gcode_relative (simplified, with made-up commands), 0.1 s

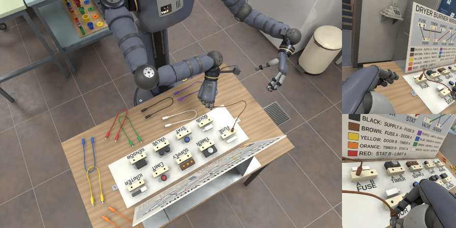R 508 -20 75, 13 6 -99, 62 -78 3, 0, tips 15 37 125, 16 58 127, 6 45 63, -10 43 56, -22 41 51. L 539 236 140, -15 -79 -59, -96 25 -9, 96, tips 15 12 123, 21 -106 124, 4 -106 125, -13 -107 122, -28 -104 102. Camera 941 -442 1131, -42 20 -89, 51 86 -4

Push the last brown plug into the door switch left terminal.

T1 G91 G1 X2.1 Y-3.3 Z-0.1 A2.0 B-2.7 C-0.1 S0.0
